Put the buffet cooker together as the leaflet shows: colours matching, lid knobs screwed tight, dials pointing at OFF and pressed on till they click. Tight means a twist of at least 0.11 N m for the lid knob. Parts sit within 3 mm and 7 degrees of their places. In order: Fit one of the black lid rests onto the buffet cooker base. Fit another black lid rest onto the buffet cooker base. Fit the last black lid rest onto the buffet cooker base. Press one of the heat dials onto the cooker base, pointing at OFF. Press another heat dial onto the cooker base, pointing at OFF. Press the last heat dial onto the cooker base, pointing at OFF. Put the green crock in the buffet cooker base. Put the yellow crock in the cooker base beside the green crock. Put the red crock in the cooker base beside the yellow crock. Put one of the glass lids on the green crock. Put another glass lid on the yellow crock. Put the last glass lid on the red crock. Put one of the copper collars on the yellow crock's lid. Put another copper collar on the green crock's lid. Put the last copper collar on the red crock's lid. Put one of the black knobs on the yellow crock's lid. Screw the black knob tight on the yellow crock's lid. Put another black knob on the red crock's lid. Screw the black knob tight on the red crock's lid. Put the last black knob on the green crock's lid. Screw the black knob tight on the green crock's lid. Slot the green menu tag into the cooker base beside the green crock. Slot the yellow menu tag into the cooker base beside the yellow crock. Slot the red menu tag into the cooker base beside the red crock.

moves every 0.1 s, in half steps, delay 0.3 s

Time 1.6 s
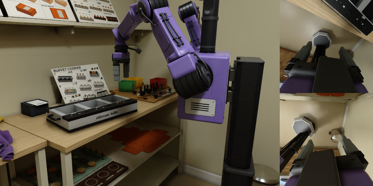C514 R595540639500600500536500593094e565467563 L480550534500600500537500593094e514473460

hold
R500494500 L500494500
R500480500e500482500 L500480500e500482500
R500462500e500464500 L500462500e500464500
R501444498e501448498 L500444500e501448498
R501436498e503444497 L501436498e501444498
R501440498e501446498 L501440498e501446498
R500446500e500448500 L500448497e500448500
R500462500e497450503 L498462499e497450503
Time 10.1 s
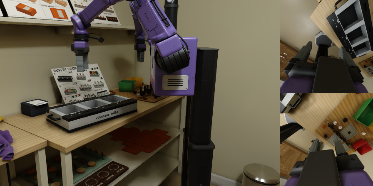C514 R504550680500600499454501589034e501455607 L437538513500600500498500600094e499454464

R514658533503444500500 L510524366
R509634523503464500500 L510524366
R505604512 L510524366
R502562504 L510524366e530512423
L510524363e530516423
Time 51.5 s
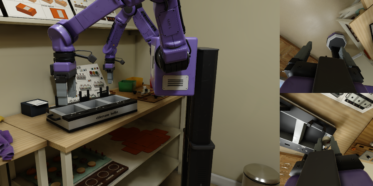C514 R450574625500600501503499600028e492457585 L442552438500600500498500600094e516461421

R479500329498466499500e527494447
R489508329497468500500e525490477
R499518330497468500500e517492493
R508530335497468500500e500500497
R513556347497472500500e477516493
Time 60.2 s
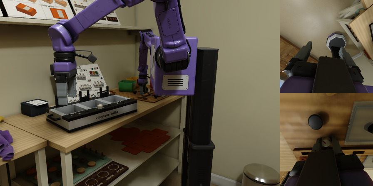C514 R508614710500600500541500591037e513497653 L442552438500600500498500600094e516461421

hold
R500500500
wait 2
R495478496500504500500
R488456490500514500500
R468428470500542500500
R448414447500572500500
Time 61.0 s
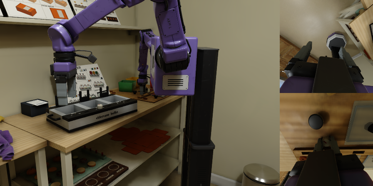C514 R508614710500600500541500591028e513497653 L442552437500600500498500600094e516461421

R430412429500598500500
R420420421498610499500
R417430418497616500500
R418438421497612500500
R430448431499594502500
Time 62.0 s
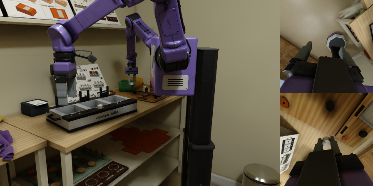C514 R485587687500600501600500504028e490473626 L442552437500600500498500600094e516461421

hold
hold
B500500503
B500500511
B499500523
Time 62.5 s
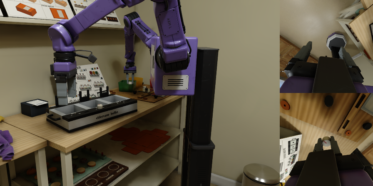C514 R484586686500600500600500499028e490473626 L442552438500600500498500600094e516461421

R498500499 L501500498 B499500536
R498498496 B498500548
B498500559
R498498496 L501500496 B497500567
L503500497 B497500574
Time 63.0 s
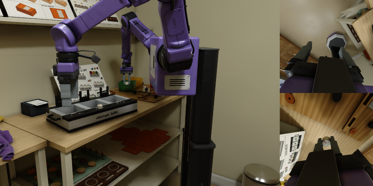C514 R472586681500600500600500506028e481473620 L449552430500600500491500600094e526461418

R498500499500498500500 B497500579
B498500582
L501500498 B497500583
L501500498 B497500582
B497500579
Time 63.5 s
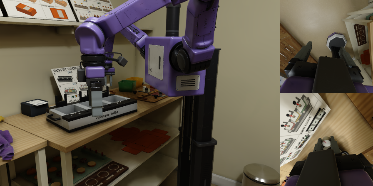C514 R437586656500600500595500531028e460473598 L478552408500600500466500594094e556461416

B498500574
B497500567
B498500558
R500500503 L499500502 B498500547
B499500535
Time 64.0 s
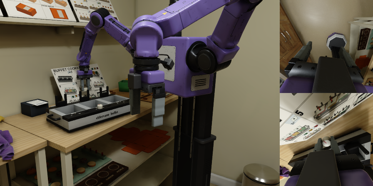C514 R406586620500600500582500557028e445473572 L515552392500600500441500581094e587461422

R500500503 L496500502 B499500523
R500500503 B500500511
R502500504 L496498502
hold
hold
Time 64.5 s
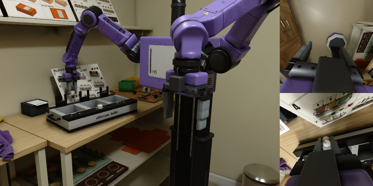C514 R395586599500600500574500567028e441473559 L533552388500600500431500572094e599461426

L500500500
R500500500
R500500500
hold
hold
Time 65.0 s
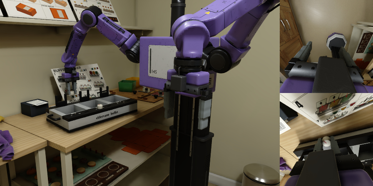C514 R396586600500600500574500567028e441473560 L533552389500600500431500572094e598461426

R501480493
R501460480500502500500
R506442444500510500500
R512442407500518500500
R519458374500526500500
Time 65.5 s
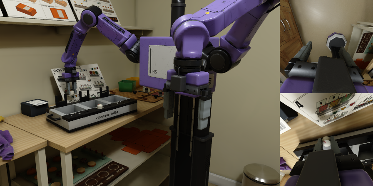C514 R395584599500600500574500567028e442472558 L533552389500600500431500572094e598461426

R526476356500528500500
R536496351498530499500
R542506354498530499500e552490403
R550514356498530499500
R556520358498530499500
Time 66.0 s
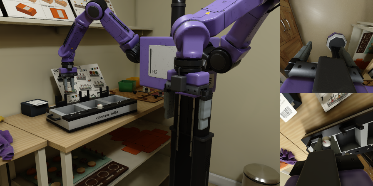C514 R399576575499600501584500554028e452465541 L533552388500600500431500572094e598461426

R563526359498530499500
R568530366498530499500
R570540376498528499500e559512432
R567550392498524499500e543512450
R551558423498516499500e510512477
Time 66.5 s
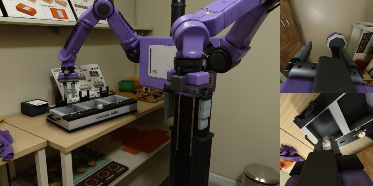C514 R411580545500600501594500535028e464464522 L533552388500600500431500572094e598460426

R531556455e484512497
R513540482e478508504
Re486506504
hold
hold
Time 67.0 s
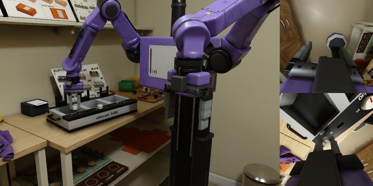C514 R420590530501600500597499524028e467467516 L533552388500600500431500572094e598461426

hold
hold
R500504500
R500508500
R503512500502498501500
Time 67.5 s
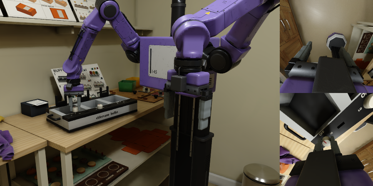C514 R421591530500600500597500524028e466467517 L533552388500600500431500572094e598461426

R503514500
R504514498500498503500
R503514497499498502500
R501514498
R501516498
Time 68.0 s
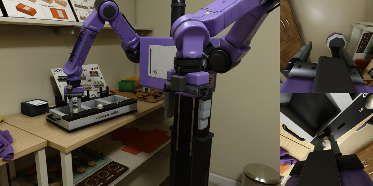C514 R421593530500600500597500525028e465468516 L533552388500600500431500572094e598461426

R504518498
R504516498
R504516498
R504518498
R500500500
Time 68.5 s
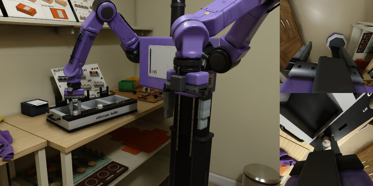C514 R420596530499600500597501525028e463469517 L533552389500600500431500572094e598461426

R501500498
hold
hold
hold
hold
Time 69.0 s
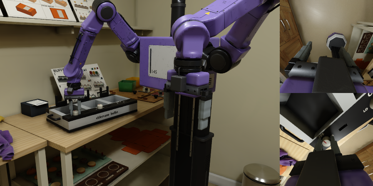C514 R420596530499600500597501525028e463469517 L533552389500600500431500572094e598461426

R503500497500500500514
hold
hold
hold
R502500501
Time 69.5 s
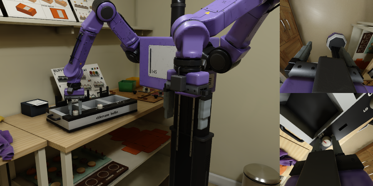C514 R421596529499600500597501525042e463469517 L533552389500600500431500572094e598461426

hold
hold
hold
R500480500
R500460500
R500442500
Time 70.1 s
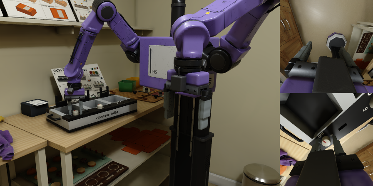C514 R421596529499600500597501525042e463469517 L533552389500600500431500572094e598461426

R500440500
R502456501
R500476500501500498500
hold
hold
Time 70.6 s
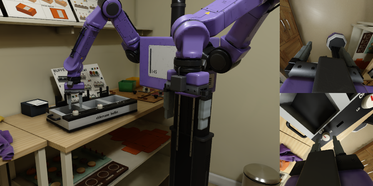C514 R421586529499600500597501525042e471464517 L533552389500600500431500572094e598461426

hold
hold
R502500501 B498500501
B491500504
B482500509
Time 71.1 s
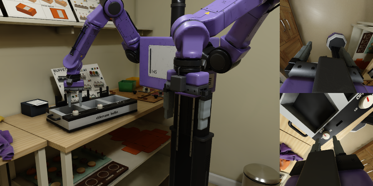C514 R421585529499600500597500526042e471464517 L533552388500600500431500572094e598461426

B471500514
B462499519
B453499524
B445499527
L503498503 B438498528
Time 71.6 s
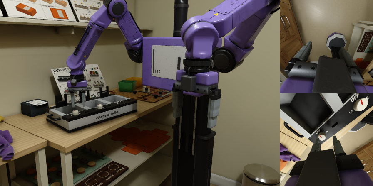C514 R428586532500600501596500529042e479464522 L545552395500600500428500570094e609461435

R500500500 B434498532
B430498534
L503498503 B427498534
B426498535
B427498535
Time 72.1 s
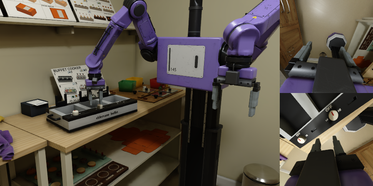C514 R450585542499600500592500539042e502464537 L581552418500600500421500562094e640461465

B430498534
B433498532
B438498529
B444498526
B452499523
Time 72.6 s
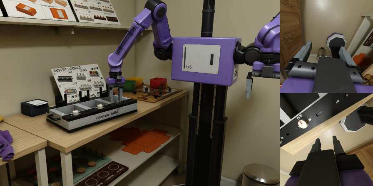C514 R474585556499600500587501550042e526464557 L619552449500600500414500552094e672461503

B460499518
R496502499 L494502495 B469499514
B479499510
B490499504
B498500497
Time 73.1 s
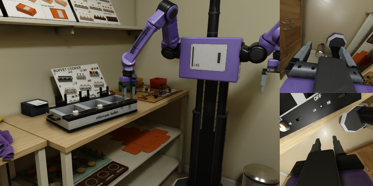C514 R488585567499600500583501557042e540464571 L641552472500600500411500545094e690461529

B503499488
B505499476
R499500502 L497500500 B507499465
R499500504 B508499454
B510499445
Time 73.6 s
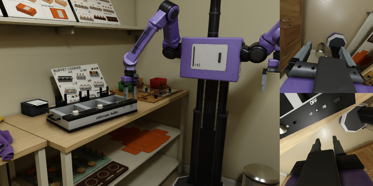C514 R488585571499600500584500554042e539464575 L638552471500600500412500547094e688461528

L496500502 B512499436
R497502500 B514499430
B514499424
R499500502 L497500500 B515498420
B515498417
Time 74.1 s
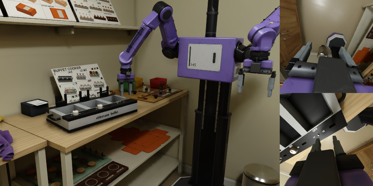C514 R480585593499600500593501536042e531464587 L606552466500600500423500564094e667461510

B516498417
B515498419
B515498420
R500500500 L500500500 B513498425
B512498431
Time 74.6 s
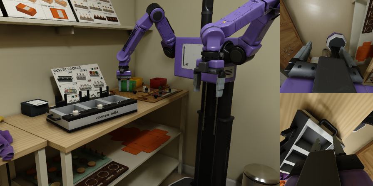C514 R476585627500600500600500508042e523464606 L560552468500600500445500584094e631461493

B511499439
B510499447
B508499456
L503500497 B506499466
R500500497 B504499478
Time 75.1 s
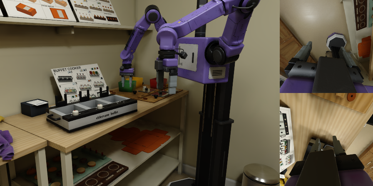C514 R481585654500600500599500484042e521464622 L525552480500600500466500594094e600461487

B501499489
R501498496 L505500497
hold
hold
hold
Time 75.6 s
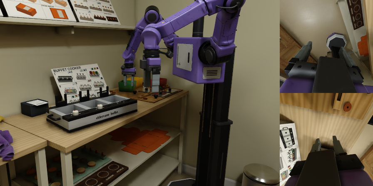C514 R483586661500600500597500477042e521464627 L515552484500600500473500596094e591461487

hold
hold
hold
hold
R494500522500498500500
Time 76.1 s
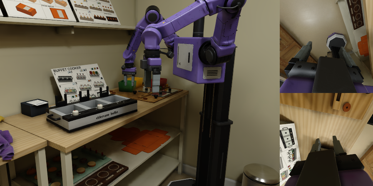C514 R483585662500600501597500477042e522464627 L515552484500600500473500596094e591461487

R487502549500496500500
R480504591500494500500
R476504622500490500504
R481504645500488500500
R490504655500486500500e461522601
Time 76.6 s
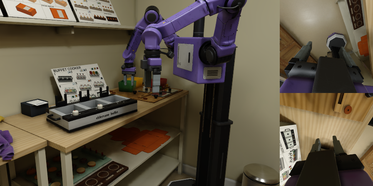C514 R482585668500600500598500479042e519465631 L516552484500600500473500596094e591461487

R500506659500486500500
R510504659502486501500
R519504659502486501500
R530504658503486500500
R540506656503486500500
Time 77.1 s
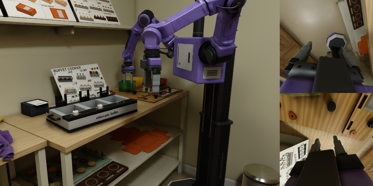C514 R479586699500600499599500488046e511469653 L516552484500600500473500596094e591461487

R548506652503488500500
R556504649500488500500
R565504646500486500500e523534599
R573504642500486500500
R580506637502486501500
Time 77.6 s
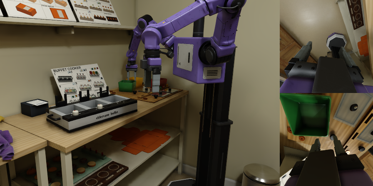C514 R487588731500600500600500497046e512474676 L516552484500600500473500596094e591461487

R588512631502486501500
R591522624502488501500
R584552604503490500500
R570580581
R545590549501496498500
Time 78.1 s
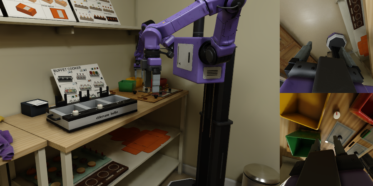C514 R504589760500600499600500508046e520483696 L516552484500600500473500596094e591461487

R520580525
R506552508
hold
hold
R498500499502500501500
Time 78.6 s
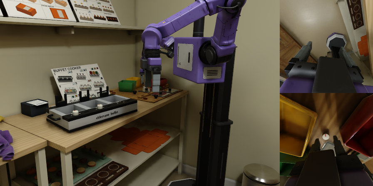C514 R514605771501600499599500511046e526496708 L516552485500600500473500596094e591461487

hold
hold
hold
hold
R498516496
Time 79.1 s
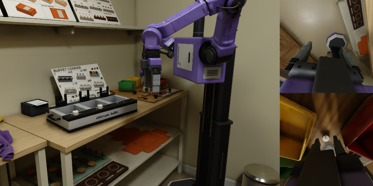C514 R514606771500600500599500511046e526497708 L516552484500600500473500596094e591461487

R497532495500502500500
R498544496
R498542499
R498528499
hold
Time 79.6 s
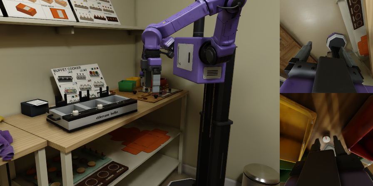C514 R513610770500600500599500510046e526499709 L516552484500600500473500596094e591461487

hold
hold
R500498500500500500460
R499500502500500500460
R500500503500500500466
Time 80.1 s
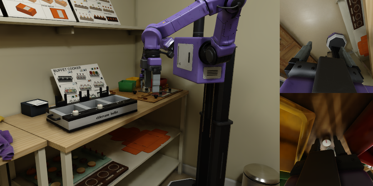C514 R513614770500600500599500510046e526502710 L516552484500600500473500596094e591461487

hold
hold
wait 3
R500476497
R497450492
R487412478500498500500
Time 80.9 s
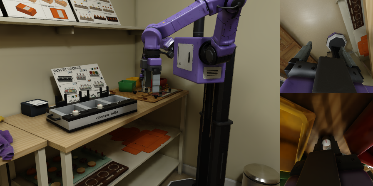C514 R513614770500600500599500510029e526502710 L516552484500600500473500596094e591461487

R477390456500496500500
R463388426500492500500
R451404397498488499500
R443434374498484499500
R437460361498482499500e469432402
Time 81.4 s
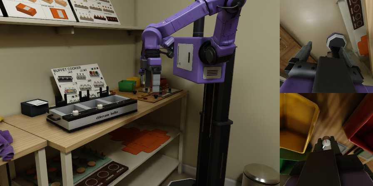C514 R510597764499600501599500512029e523487701 L516552485500600500473500596094e591460487

R437478353497482500500e472446401
R438488351497482500500e475454404
R442492347498482499500e483460406
R445494347498480499500e488464407
R449494345498480499500e493468404
